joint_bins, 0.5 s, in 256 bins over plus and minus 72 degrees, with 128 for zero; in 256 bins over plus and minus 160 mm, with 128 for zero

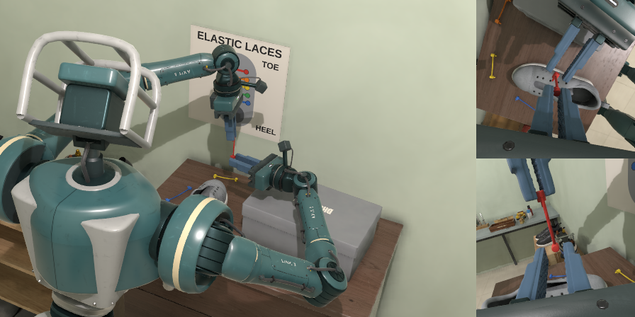R joints 46 40 -45 87 -45 50 -75, 539 -76 196, 18 98 -6, 98 -18 0, 20. L joints 105 -2 -86 51 -77 95 -25, 541 -54 269, 2 -13 -99, -98 -18 0, 8. Torso joints 404. Base. Camera -767 -614 1113, 78 32 -54, 42 -91 7

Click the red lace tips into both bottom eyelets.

128 127 128 127 128 128 128 39 128 128 128 128 128 128 128 12 128 128 128 128
